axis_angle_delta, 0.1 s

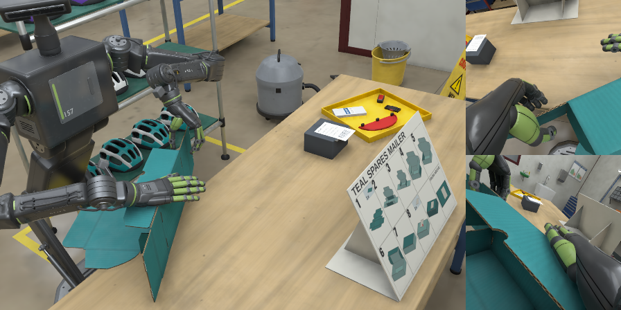R 498 -74 958, -5 39 -92, 52 80 31, 28, tips 52 105 74, 27 143 97, 4 153 102, -18 147 95, -40 123 85. L 391 116 999, -5 -38 -92, -84 -49 24, 43, tips 15 -18 124, 21 -75 126, 4 -76 125, -12 -76 122, -27 -78 109. Base. Camera 1268 -747 1768, -52 65 -55, 81 59 -7

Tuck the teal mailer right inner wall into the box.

right position: -0.1 0.1 -0.3; rotation: 0.67 0.73 0.10 0.3; gripper: 2.9; thumb: -0.1 0.0 0.0; index: 0.0 0.0 0.0; middle: 0.0 0.1 0.0; ring: 0.0 0.0 0.0; little: 0.0 -0.1 0.0
left position: 0.0 0.0 0.0; gripper: 3.5; thumb: 0.0 -0.4 0.0; index: 0.0 0.6 0.0; middle: 0.0 0.5 0.0; ring: 0.0 0.5 0.0; little: 0.0 0.5 0.0
base: 0.0 0.0 0.0
